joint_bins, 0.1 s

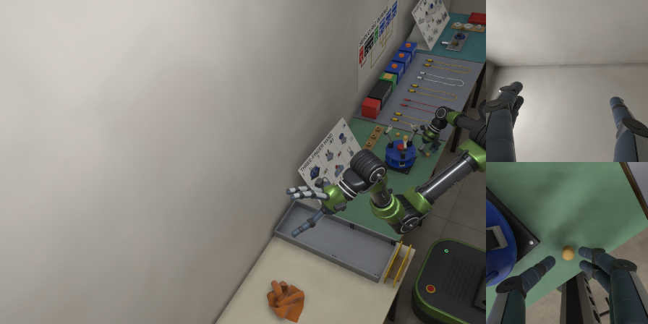R joints 29 -9 86 41 -76 85, 382 -306 841, 0 0 -100, -56 -83 0, 34, tips 0 -26 146, 12 25 147, -12 26 147. L joints 58 57 107 -4 -107 -7, 451 813 1666, 55 83 12, -4 17 -98, 126, tips 0 75 145, 12 -74 147, -12 -74 146. Torso joints 817. Base. Camera 43 1325 2592, 50 -47 -72, -81 -56 -20

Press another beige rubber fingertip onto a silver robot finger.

128 129 125 128 130 127 73 128 128 128 128 128 128 128 128 128 128 128 128 128 128 128 255 128 128 128 128 128 128 128 128 128 128 128 128 128
